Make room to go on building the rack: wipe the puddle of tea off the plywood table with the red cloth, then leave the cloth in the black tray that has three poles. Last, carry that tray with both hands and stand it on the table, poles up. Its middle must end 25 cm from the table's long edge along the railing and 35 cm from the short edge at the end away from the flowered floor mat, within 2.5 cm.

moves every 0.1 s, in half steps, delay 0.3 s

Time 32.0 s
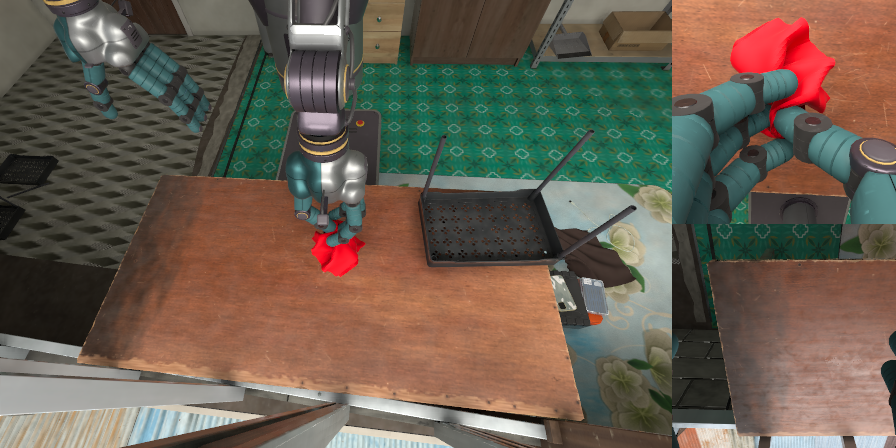C561 R379624400500600499599500489202t500381732i537616735m500616735r463616735e377467484 L486655335499599489400499504000t500505730i537500732m500479740r463499732e506501426

hold
hold
hold
hold
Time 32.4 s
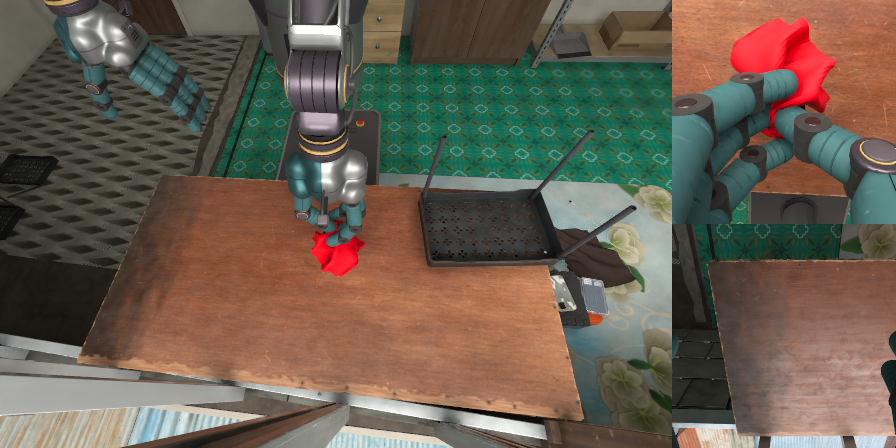C561 R378624400500600499599500489202t500381732i537616735m500616735r463616735e377467484 L486655335499599489400499504000t500505730i537500732m500479740r463499732e506501426

hold
hold
hold
hold
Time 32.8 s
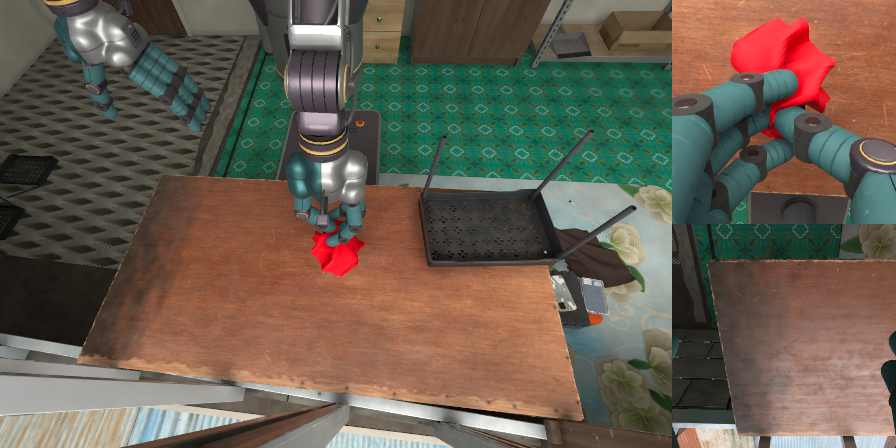C561 R378624400500600499599500489202t500381732i537616735m500616735r463616735e377467484 L486655335499599489400499504000t500505730i537500732m500479740r463499732e506501426

hold
hold
hold
hold
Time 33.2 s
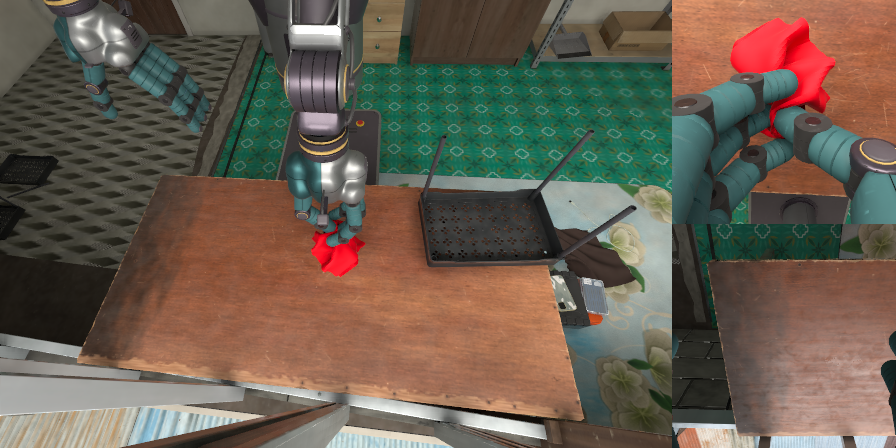C561 R378624400500600499599500489202t500381732i537616735m500616735r463616735e377467484 L486655335499599489400499504000t500505730i537500732m500479740r463499732e506501426

hold
hold
hold
hold
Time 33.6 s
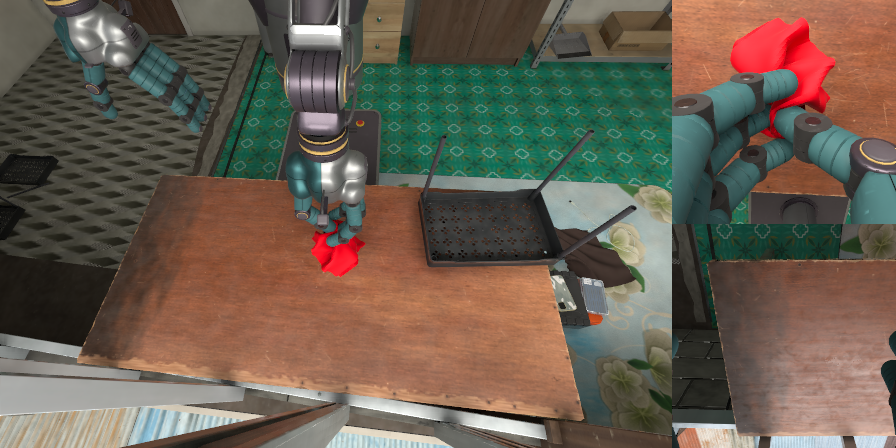C561 R378624400500600499599500489202t500381732i537616735m500616735r463616735e377467484 L486655335499599489400499504000t500505730i537500732m500479740r463499732e506501426

hold
hold
hold
hold
